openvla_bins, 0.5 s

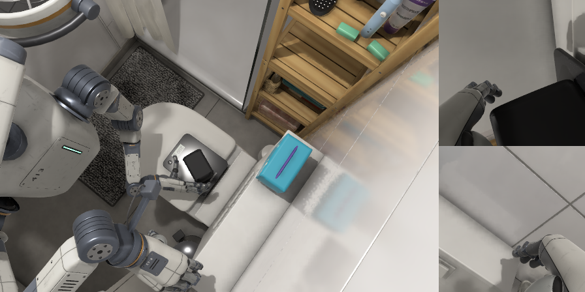R -91 215 688, 0 16 99, 81 58 -10, 96, tips 15 -12 123, 21 106 124, 4 106 125, -13 107 122, -28 104 102. L -96 88 1252, 62 -65 45, -76 -64 14, 96, tips 15 35 108, 21 -128 108, 4 -128 110, -12 -129 106, -30 -124 85. Camera 1840, 0 -16 -99

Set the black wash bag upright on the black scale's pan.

128 128 128 128 128 128 255 128 128 128 128 128 128 128 128 128 128 128 128 128 128 128 117 130 86 126 126 128 255 128 128 128 128 128 128 128 128 128 128 128 128 128 128 128
